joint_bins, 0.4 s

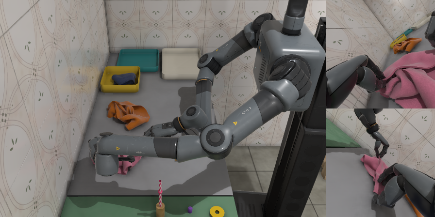R joints 49 15 -88 90 -10 -76 97, 518 138 846, 34 4 -94, 93 13 34, 38, tips 17 20 123, 26 73 124, 6 74 124, -15 73 121. L joints 46 41 -33 50 120 -55 -80, 711 221 877, 24 -41 -88, -44 77 -47, 0, tips 16 -36 124, 24 -50 125, 6 -50 125, -13 -48 121. Torso joints 686. Base. Camera 380 1099 1734, 8 -81 -58, -99 -10 0

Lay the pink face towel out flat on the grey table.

128 126 128 122 128 132 128 66 128 131 128 128 124 128 128 124 128 129 122 128 128 128 128 128 128 128 128 0 128 128 128 128 128 128 128 128 128 128 128 128 128 128 128 128
